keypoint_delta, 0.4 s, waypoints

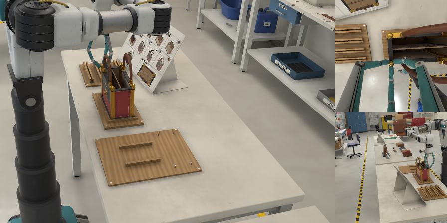R -216 749 1544, 0 100 0, -25 0 -97, 13, tips 0 -13 198, 12 5 198, -10 6 198. Base. Camera 909, 4 53 85, 100 -8 0

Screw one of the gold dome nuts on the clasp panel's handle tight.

R500500500502499507498499492t500496500i503502500m497503500 B500500500
